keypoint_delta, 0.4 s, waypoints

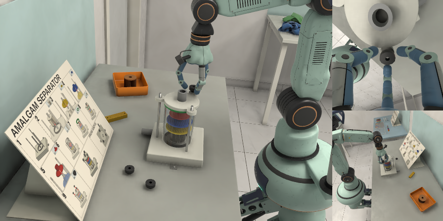R 125 473 975, -1 100 0, -29 -1 96, 39, tips 0 -28 147, 23 14 146, -24 14 146. Base. Camera 685, 4 51 86, 100 -7 0

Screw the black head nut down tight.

R500500500534501536467501464t500500500i500500500m500500500 B500500500
